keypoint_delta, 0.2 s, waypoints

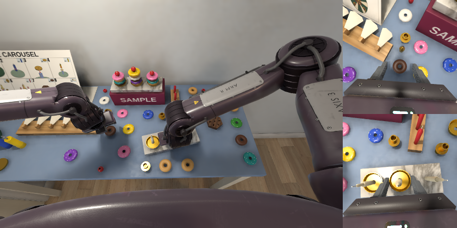R -2 587 274, -11 91 41, 97 0 26, 58. L -289 564 319, -17 91 38, 91 -1 41, 68. Base. Head -2 56. Camera 632, 0 83 56, 100 0 0

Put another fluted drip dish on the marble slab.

R500504500505500501496500499 L500500500500500500500500500 B500500500
